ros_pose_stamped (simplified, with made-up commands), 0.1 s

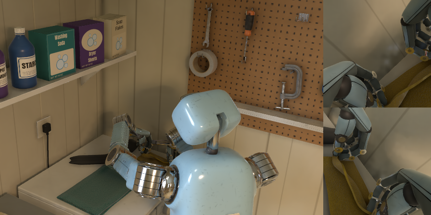R 616 -64 883, -11 5 -99, 93 -36 -12, 0, tips 15 76 127, 26 92 127, 6 93 128, -11 90 122, -28 93 106. L 732 40 886, -6 7 -100, -61 79 9, 0, tips 15 -81 126, 25 -92 127, 7 -98 129, -11 -90 122, -28 -93 106. Camera -929 479 1836, 88 -28 -39, -28 -96 5
right_pose: {position: {x: 0.6165, y: -0.0643, z: 0.8834}, orientation: {x: -0.824, y: -0.564, z: 0.031, w: 0.051}}
right_gripper: {position: 0.0000}
right_thumb: {thumb_x: 0.0151, thumb_y: 0.0758, thumb_z: 0.1272}
right_index: {index_x: 0.0260, index_y: 0.0915, index_z: 0.1274}
right_middle: {middle_x: 0.0061, middle_y: 0.0931, middle_z: 0.1278}
right_ring: {ring_x: -0.0111, ring_y: 0.0904, ring_z: 0.1225}
right_little: {little_x: -0.0280, little_y: 0.0927, little_z: 0.1062}
left_pose: {position: {x: 0.7315, y: 0.0404, z: 0.8856}, orientation: {x: 0.325, y: -0.945, z: -0.044, w: 0.017}}
left_gripper: {position: 0.0000}
left_thumb: {thumb_x: 0.0149, thumb_y: -0.0814, thumb_z: 0.1256}
left_index: {index_x: 0.0250, index_y: -0.0921, index_z: 0.1268}
left_middle: {middle_x: 0.0070, middle_y: -0.0982, middle_z: 0.1286}
left_ring: {ring_x: -0.0111, ring_y: -0.0904, ring_z: 0.1224}
left_little: {little_x: -0.0276, little_y: -0.0928, little_z: 0.1064}

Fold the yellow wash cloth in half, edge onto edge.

right_pose: {position: {x: 0.6175, y: -0.0648, z: 0.8810}, orientation: {x: -0.824, y: -0.563, z: 0.032, w: 0.049}}
right_gripper: {position: 0.0005}
right_thumb: {thumb_x: 0.0170, thumb_y: 0.0882, thumb_z: 0.1227}
right_index: {index_x: 0.0236, index_y: 0.0843, index_z: 0.1250}
right_middle: {middle_x: 0.0063, middle_y: 0.0880, middle_z: 0.1259}
right_ring: {ring_x: -0.0111, ring_y: 0.0911, ring_z: 0.1225}
right_little: {little_x: -0.0279, little_y: 0.0934, little_z: 0.1062}
left_pose: {position: {x: 0.7331, y: 0.0413, z: 0.8807}, orientation: {x: 0.328, y: -0.944, z: -0.044, w: 0.014}}
left_thumb: {thumb_x: 0.0168, thumb_y: -0.0902, thumb_z: 0.1221}
left_index: {index_x: 0.0235, index_y: -0.0864, index_z: 0.1258}
left_middle: {middle_x: 0.0066, middle_y: -0.0935, middle_z: 0.1260}
left_ring: {ring_x: -0.0111, ring_y: -0.0911, ring_z: 0.1225}
left_little: {little_x: -0.0274, little_y: -0.0931, little_z: 0.1064}
